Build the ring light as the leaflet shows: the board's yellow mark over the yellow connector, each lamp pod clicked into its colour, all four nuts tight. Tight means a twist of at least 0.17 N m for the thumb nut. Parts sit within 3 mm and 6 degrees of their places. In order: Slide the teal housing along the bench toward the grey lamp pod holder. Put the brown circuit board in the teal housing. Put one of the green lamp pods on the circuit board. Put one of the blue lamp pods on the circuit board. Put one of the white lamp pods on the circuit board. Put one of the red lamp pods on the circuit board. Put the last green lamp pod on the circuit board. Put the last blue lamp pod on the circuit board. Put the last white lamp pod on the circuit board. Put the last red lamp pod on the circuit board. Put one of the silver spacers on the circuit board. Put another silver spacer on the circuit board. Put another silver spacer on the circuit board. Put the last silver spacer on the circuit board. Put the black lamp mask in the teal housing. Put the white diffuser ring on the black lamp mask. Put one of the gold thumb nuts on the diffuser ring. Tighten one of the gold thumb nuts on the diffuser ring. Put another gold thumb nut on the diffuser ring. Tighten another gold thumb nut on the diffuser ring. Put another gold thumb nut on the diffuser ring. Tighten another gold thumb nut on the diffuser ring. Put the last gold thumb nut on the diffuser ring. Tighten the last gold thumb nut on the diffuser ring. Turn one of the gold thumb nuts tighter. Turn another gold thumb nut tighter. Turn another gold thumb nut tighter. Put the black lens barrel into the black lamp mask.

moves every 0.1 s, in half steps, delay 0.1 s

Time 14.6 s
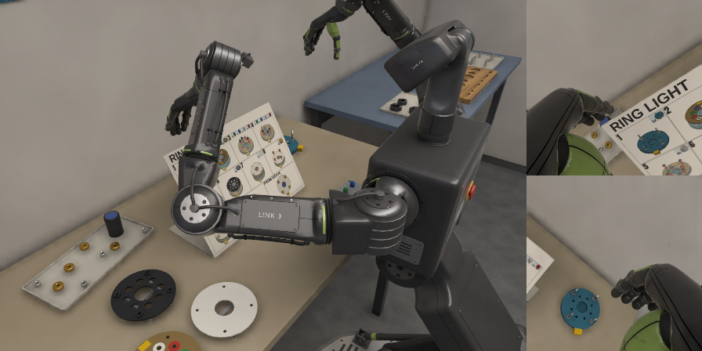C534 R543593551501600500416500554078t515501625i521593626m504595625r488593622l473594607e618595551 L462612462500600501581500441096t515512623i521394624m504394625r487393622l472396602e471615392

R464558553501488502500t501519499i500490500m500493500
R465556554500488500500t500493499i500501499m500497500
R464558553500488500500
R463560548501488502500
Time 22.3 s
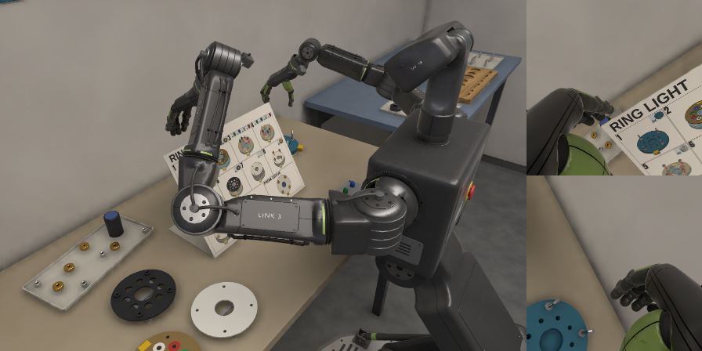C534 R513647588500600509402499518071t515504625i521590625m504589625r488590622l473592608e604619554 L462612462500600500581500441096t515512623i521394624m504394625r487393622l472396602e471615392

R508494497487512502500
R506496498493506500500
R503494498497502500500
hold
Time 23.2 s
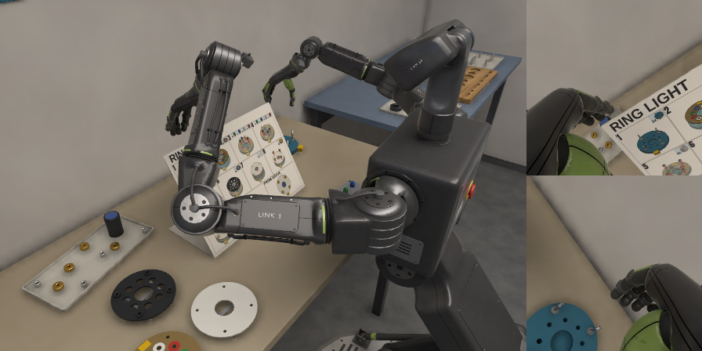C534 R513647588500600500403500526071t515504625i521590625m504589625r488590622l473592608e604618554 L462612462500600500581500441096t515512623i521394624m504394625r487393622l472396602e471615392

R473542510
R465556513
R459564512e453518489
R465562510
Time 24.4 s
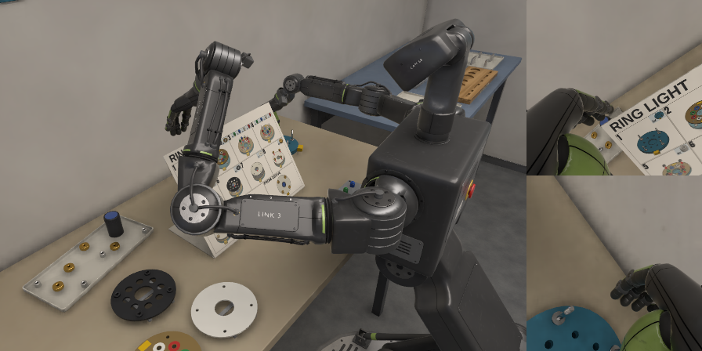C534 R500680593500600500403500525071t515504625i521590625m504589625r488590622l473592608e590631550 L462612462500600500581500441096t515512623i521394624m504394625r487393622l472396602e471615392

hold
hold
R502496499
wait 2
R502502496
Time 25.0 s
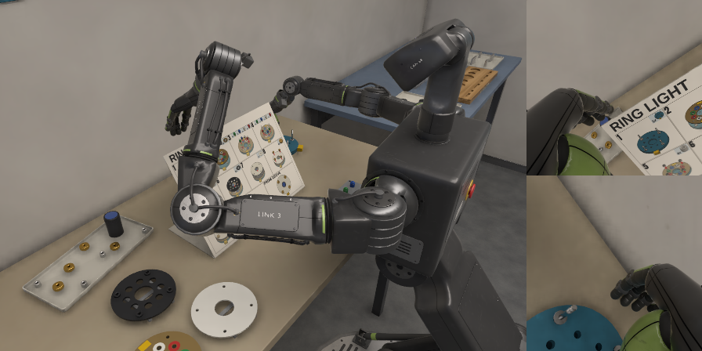C534 R500681593500600500403500525071t515504625i521590625m504589625r488590622l473592608e590632550 L462612462500600500581500441096t515512623i521394624m504394625r487393622l472396602e471615392

R504506495
R505508497
R503508498
R502508496
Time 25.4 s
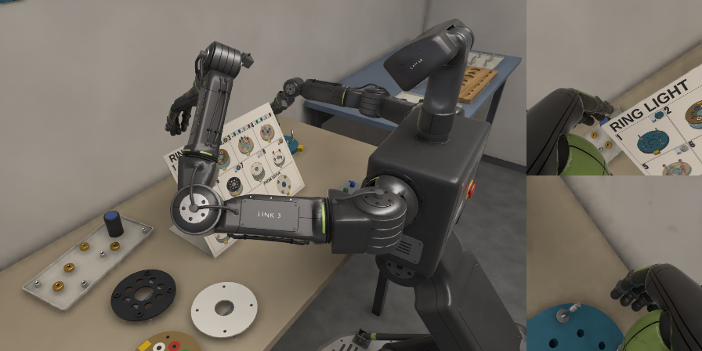C534 R501683592500600500403500526071t515504625i521590625m504589625r488590622l473592608e590633550 L462612462500600500581500441096t515512623i521394624m504394625r487393622l472396602e471615392

R502508496
R504508495
R504508495
R502506496
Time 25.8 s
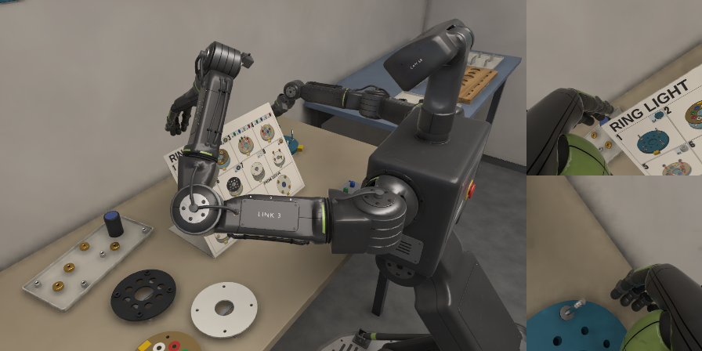C534 R501685592500600500403500526071t515504625i521590625m504589625r488590622l473592608e591634550 L462612462500600500581500441096t515512623i521394624m504394625r487393622l472396602e471615392

R500504497
R500504497
R500504497
R503504498
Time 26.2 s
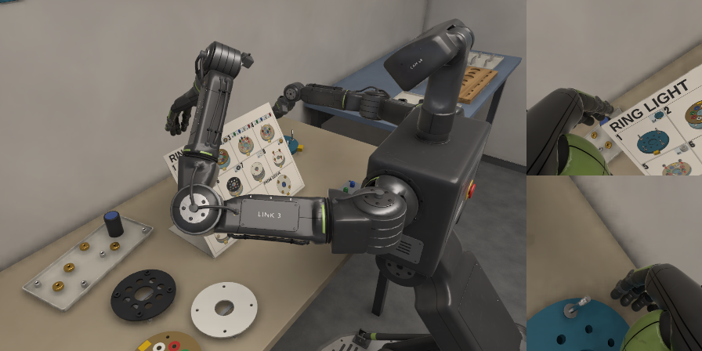C534 R501687592500600500403500525071t515504625i521590625m504589625r488590622l473592608e590635549 L462612462500600500581500441096t515512623i521394624m504394625r487393622l472396602e471615392

R503504498
R502504499
R500504497
R500504497
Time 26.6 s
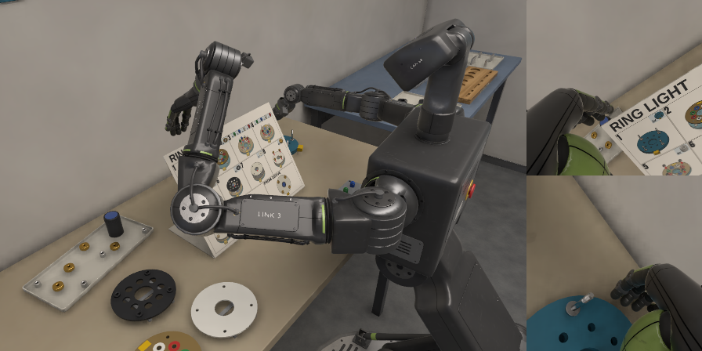C534 R501689592500600500403500525071t515504625i521590625m504589625r488590622l473592608e590635549 L462612462500600500581500441096t515512623i521394624m504394625r487393622l472396602e471615392

R500504497
R500504497
R500498497
R503496498
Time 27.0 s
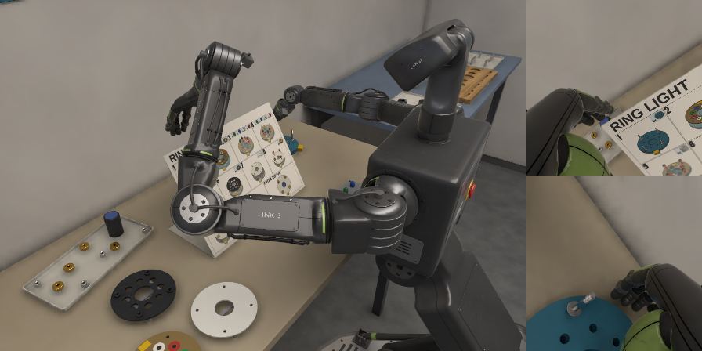C534 R501690592500600500403500526071t515503624i521590625m504589625r488590622l473592608e590636549 L462612462500600501581500441096t515512623i521394624m504394625r487393622l472396602e471615392

hold
hold
hold
hold
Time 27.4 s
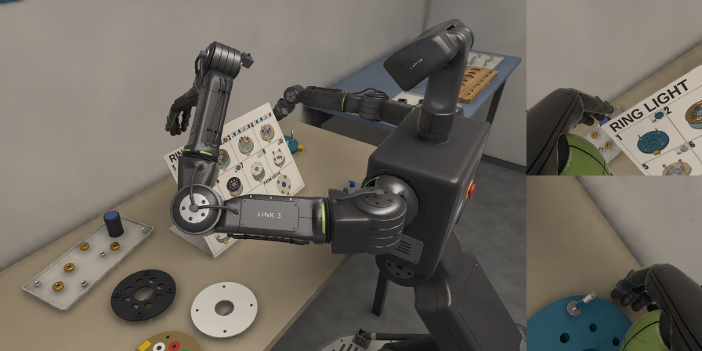C534 R501689592500600500403500525071t515504624i521590625m504589625r488590622l473592608e590636549 L462612462500600500581500441096t515512623i521394624m504394625r487393622l472396602e471615392

Rt500501500i500498500m500499500r500499500l500498501
Rt500512500i500487500m500488500r500488500l500486501
hold
Rt500511500i500489500m500489500r500489500
Rt500503500i500501500
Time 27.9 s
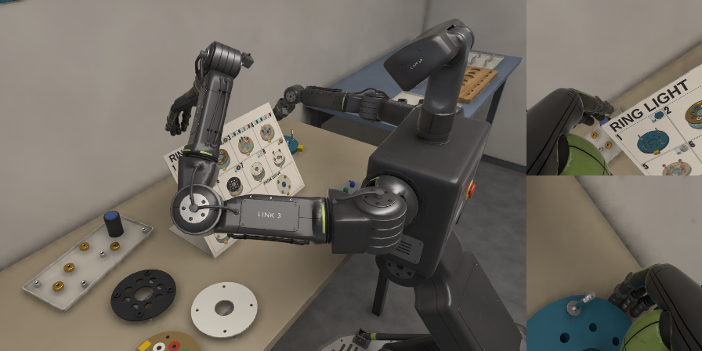C534 R501689592500600500403500526052t515513625i521580625m504579626r488580622l473579609e590636549 L462612462500600501581500441096t515512623i521394624m504394625r487393622l472396602e471615392

Rt500504500i500497500m500499500r500495500l500498500
Rt501515498i500491499m500496499
Rt502526495i499485498m500493498
Rt502527494i499485497m500492498
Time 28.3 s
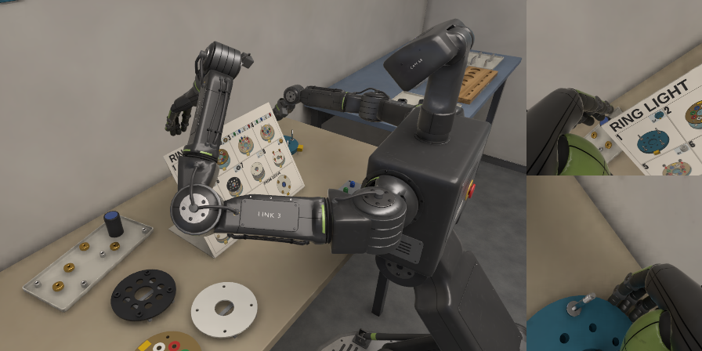C534 R501689592500600500403500525049t515515624i521579626m504578626r488574622l473576609e590636549 L462612462500600500581500441096t515512623i521394624m504394625r487393622l472396602e471615392

Rt502529493i499482496m500489497r500496499l500496500
Rt502528494i500482497
Rt502526494
Rt502525495i500484498m501490498
Rt502523495i499485497m501491498
Rt501521496i499486498m501492499r500498500
Rt501520496i499487498
Rt501519497m500493499
Rt501518497i500488498
hold
Ri500489498
hold
R502494496
R502490496
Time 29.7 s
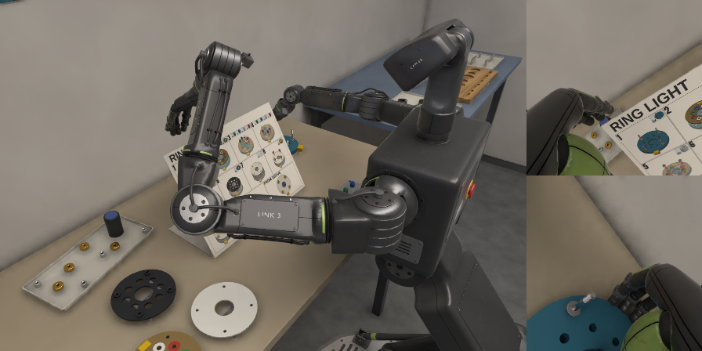C534 R501689592500600500403500525049t515514624i521578625m504578626r487573622l472573609e590636549 L462612462500600500581500441096t515512623i521394624m504394625r487393622l472396602e471615392

R502486496
R502482496500500503500
R502480496
R500482497
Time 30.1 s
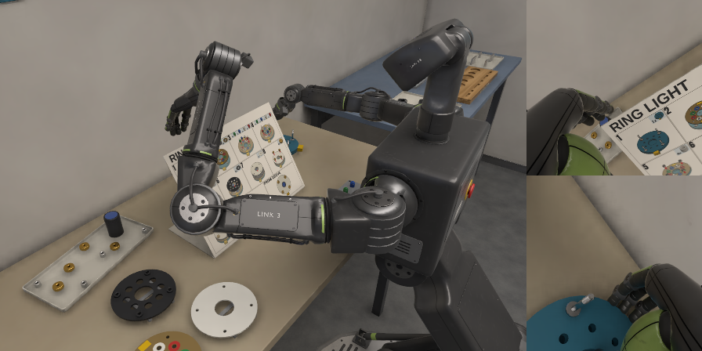C534 R501688592499600500403499525049t515514624i521578625m504578626r487573622l472573609e591635549 L462612462500600500581500441096t515512623i521394624m504394625r487393622l472396602e471615392

R500480497
hold
R500498497t499491502i500505502m500503501r500504500l500505500
Ri500507502m500504501
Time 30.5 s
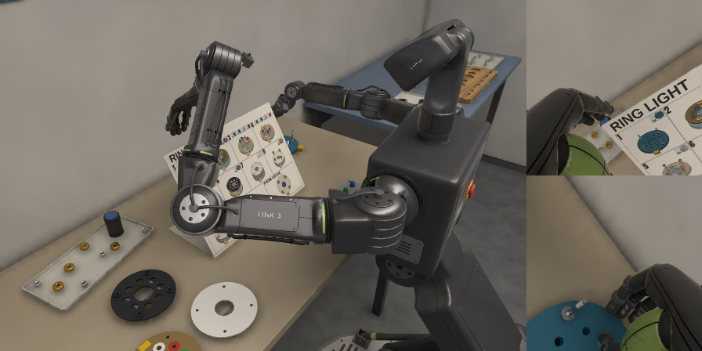C534 R501685592499600500403499526023t516531622i521568624m504571625r487572621l472573609e591634550 L462612462500600501581500441096t515512623i521394624m504394625r487393622l472396602e471615392

R502496499
R503494498
hold
hold
